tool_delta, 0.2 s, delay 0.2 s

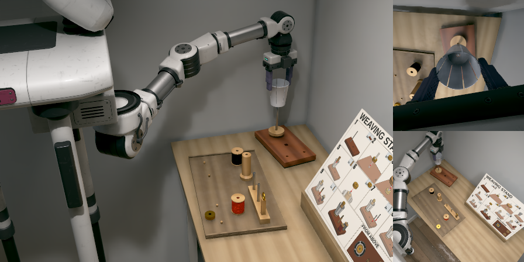R 260 783 1630, 0 100 0, 89 0 46, 70. Base. Camera 1857, -2 51 86, 100 4 0

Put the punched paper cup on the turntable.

R500500511500500500497
